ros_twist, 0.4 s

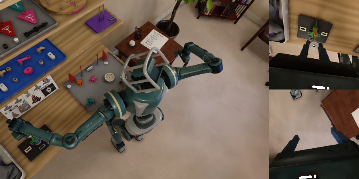R 169 -518 226, 0 0 -100, 99 -17 0, 110. L 199 735 225, 0 0 -100, 27 -96 0, 30. Base. Camera -331 508 1553, 31 -36 -88, -54 -83 15

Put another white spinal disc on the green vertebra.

right_twist: {linear: {x: 0.000, y: 0.000, z: 0.000}, angular: {x: 0.00, y: 0.00, z: 0.00}}
right_gripper: {position: 0.110}
left_twist: {linear: {x: -0.002, y: -0.001, z: -0.024}, angular: {x: 0.00, y: 0.00, z: 0.00}}
left_gripper: {position: 0.000}
cmd_vel: {linear: {x: 0.000, y: 0.000}, angular: {z: 0.000}}
